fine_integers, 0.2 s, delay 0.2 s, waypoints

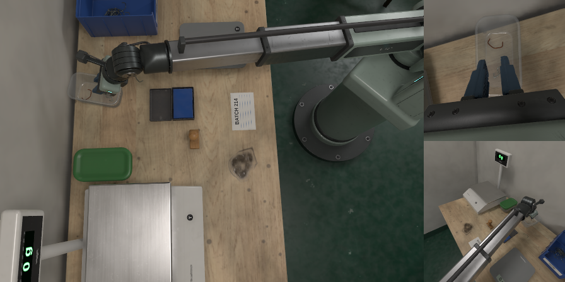R 676 845 103, 45 37 -81, 64 -77 0, 23. Camera 186 893 1035, 14 -16 -98, -73 -68 1
67649,84492,10274,-26408,-9537,-8475,2308

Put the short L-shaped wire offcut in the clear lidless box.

64154,81169,15580,-25136,-9099,-10677,8108
